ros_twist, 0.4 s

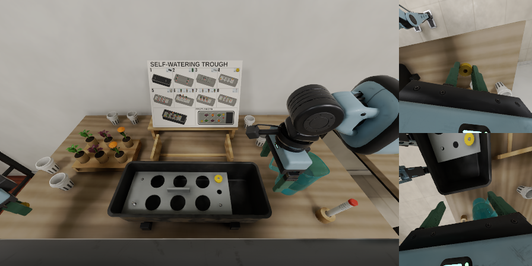R 350 -203 1042, 0 0 -100, 100 0 0, 99. L 275 519 954, 0 0 -100, 40 91 1, 28. Base. Head 0 46. Camera 137 0 1408, 70 0 -72, 0 -100 0

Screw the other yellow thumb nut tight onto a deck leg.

right_twist: {linear: {x: 0.000, y: 0.000, z: 0.000}, angular: {x: 0.00, y: 0.00, z: 0.00}}
right_gripper: {position: 0.100}
left_twist: {linear: {x: 0.022, y: -0.115, z: 0.012}, angular: {x: -0.01, y: 0.00, z: 0.74}}
left_gripper: {position: 0.000}
cmd_vel: {linear: {x: 0.000, y: 0.000}, angular: {z: 0.000}}
head: {pan: 0.00, tilt: 0.00}
